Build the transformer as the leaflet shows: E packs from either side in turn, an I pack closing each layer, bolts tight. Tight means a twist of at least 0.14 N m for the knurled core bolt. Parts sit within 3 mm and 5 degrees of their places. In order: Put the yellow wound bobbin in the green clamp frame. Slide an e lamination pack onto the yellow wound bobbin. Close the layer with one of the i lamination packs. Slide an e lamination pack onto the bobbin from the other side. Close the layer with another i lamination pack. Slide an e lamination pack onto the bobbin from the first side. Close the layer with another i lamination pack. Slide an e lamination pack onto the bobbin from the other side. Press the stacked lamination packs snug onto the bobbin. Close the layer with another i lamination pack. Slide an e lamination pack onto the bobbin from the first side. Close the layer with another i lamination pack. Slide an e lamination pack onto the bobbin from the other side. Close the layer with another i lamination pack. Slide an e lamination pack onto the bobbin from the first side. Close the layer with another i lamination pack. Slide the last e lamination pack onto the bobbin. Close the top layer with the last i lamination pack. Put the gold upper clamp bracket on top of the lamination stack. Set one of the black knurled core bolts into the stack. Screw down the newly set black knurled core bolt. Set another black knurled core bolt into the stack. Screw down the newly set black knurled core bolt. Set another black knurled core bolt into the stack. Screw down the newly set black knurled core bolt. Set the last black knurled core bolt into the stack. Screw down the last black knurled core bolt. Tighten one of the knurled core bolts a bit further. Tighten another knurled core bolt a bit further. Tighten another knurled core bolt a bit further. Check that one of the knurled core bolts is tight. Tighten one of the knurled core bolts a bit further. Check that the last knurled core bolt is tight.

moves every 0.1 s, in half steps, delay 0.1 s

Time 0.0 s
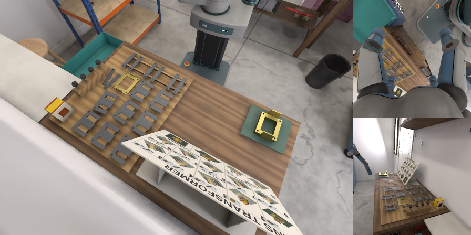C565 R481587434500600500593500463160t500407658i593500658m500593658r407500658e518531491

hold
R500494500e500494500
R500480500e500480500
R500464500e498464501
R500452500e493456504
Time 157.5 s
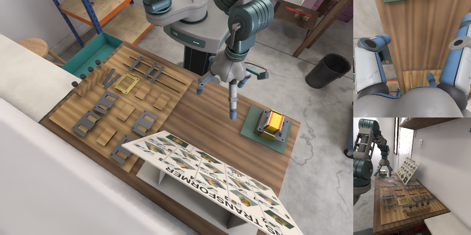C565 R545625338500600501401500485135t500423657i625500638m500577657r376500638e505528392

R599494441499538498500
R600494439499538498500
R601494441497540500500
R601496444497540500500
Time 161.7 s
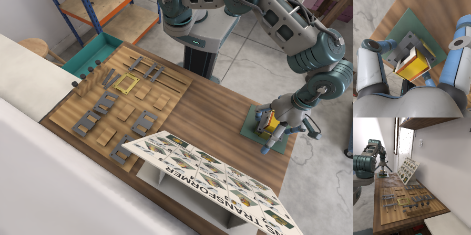C565 R591642311500600500412500548089t500440657i619500643m500547657r381500643e544554361

Rt500507500i493500505m500486498r507500505
Rt500506500i493500505m500485497r507500505
Ri493500505m500485497r507500505
Ri493500504r507500504
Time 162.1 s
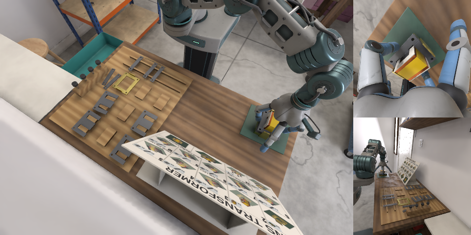C565 R591642312500600500412500548078t500447657i611500649m500544657r389500649e544554362

Rt500501500i493500504m500487498r507500504
Ri494500503
Ri494500503m500488497r506500503
Ri495500502
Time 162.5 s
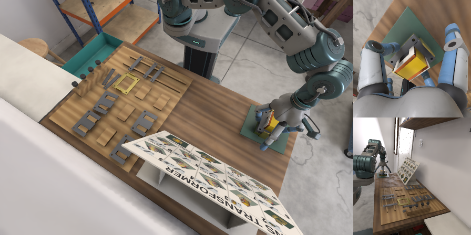C565 R590642312500600500412500548076t500448657i603500653m500544657r397500653e544554361

Ri496500502m500487497
Rr503500501
Rm500488497
hold
hold
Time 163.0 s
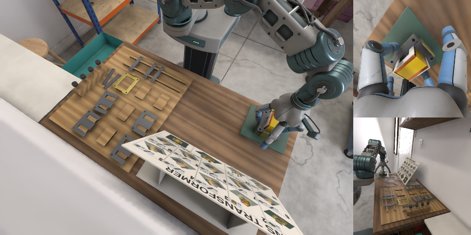C565 R590642312500600500412500548076t500448657i597500656m500543657r403500656e544554361

hold
hold
hold
hold
hold
hold
hold
hold
hold
Rm500487497
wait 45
Rm500487496
hold
hold
hold
hold
hold
hold
hold
Rt500501500m500505501
Rt500501500
Rt500499500m500505501
Rt500499500m500505500
hold
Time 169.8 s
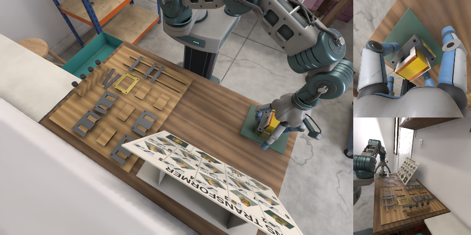C565 R591642311500600500412500548081t500449657i597500656m500549658r403500656e544554361

hold
Rm500503500
Rm500504500
hold
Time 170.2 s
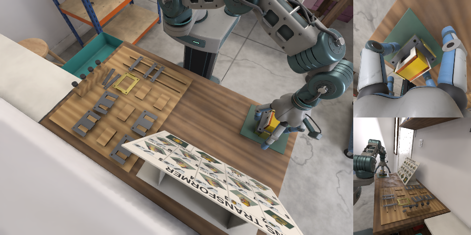C565 R591642311500600500412500548086t500448657i597500656m500553658r403500656e544554361

hold
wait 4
R497500500
hold
R498500501
